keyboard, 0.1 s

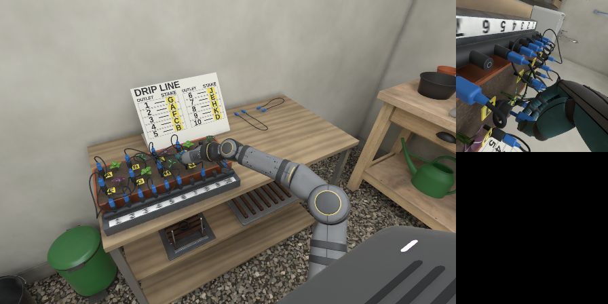R -156 557 674, -42 46 78, -88 -2 -47, 8, tips 13 28 104, 18 48 105, 4 49 104. Base. Camera 1544, 0 63 78, 100 0 0

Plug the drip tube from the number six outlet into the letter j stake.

> a1 f1 x8
